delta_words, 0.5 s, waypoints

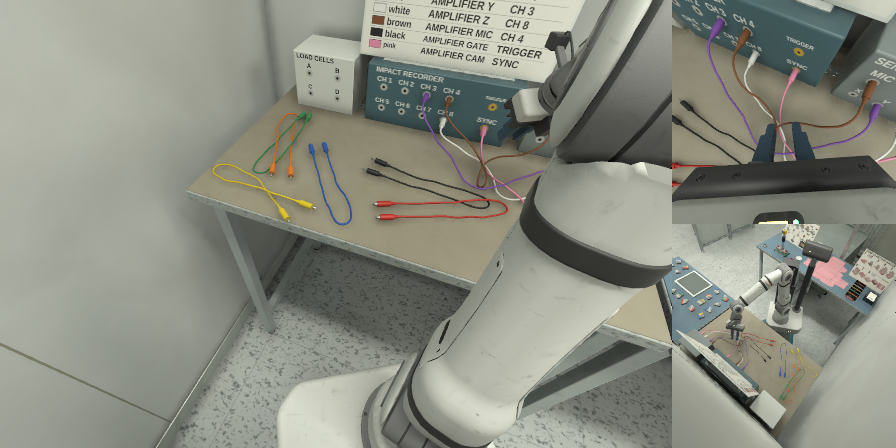R 346 358 546, -6 86 50, 99 -1 15, 22. Base. Head -10 49. Camera 475, 0 76 65, 100 0 0

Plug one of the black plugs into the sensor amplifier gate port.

R left 141 down 16 away 24 ccw 34 B500500500
